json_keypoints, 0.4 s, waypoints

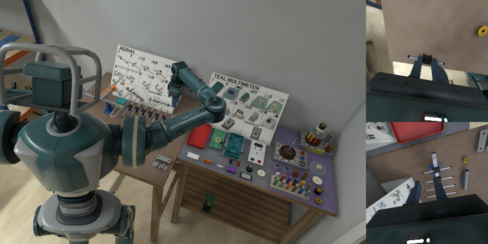R 461 -381 183, 0 0 -100, -92 39 0, 32. L 351 173 65, 0 0 -100, -44 -90 0, 24. Base. Camera -536 -269 1056, 70 -12 -71, -5 -99 11
{"right": {"points": [460.7, -381.3, 302.5, 484.5, -391.1, 182.5, 436.8, -371.2, 182.6]}, "left": {"points": [350.6, 172.5, 184.5, 341.1, 153.3, 64.5, 360.2, 192.6, 64.6]}, "base": [0.0, 0.0, 0.000]}

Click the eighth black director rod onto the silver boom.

{"right": {"points": [460.8, -381.3, 302.2, 484.5, -391.1, 182.2, 436.8, -371.2, 182.2]}, "left": {"points": [328.5, 143.5, 198.5, 321.3, 129.5, 78.5, 335.2, 158.0, 78.6]}}
